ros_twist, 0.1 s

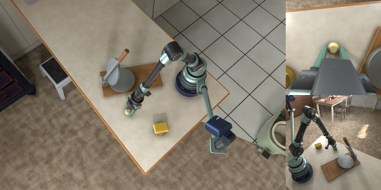R 356 208 15, 29 17 -94, 51 -86 0, 40. Camera 291 659 1366, -1 -38 -92, -100 -6 3

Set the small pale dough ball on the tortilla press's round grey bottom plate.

twist: {linear: {x: -0.002, y: -0.022, z: 0.135}, angular: {x: 0.00, y: 0.00, z: -0.04}}
gripper: {position: 0.033}
